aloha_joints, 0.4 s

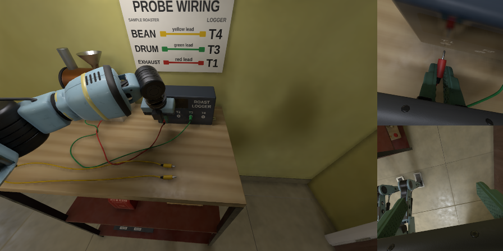R joints 71 126 -19 129 127 -91 21, 277 -439 191, 0 0 -100, 0 -100 0, 110. L joints 123 29 -84 90 71 -85 61, 637 140 59, 37 0 -93, 1 -100 0, 12. Torso joints 331. Base. Head 4 40. Camera 223 6 390, 76 6 -65, 7 -100 0
[2.141, 0.513, -1.465, 1.563, 1.243, -1.491, 1.060, 0.11, 1.235, 2.195, -0.328, 2.248, 2.212, -1.585, 0.371, 1.00, 0.331, 0.000, 0.000, 0.000, 0.073, 0.707]

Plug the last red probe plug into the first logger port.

[2.141, 0.503, -1.463, 1.535, 1.244, -1.488, 1.044, 0.00, 1.235, 2.195, -0.328, 2.248, 2.212, -1.585, 0.371, 1.00, 0.331, 0.000, 0.000, 0.000, 0.072, 0.707]
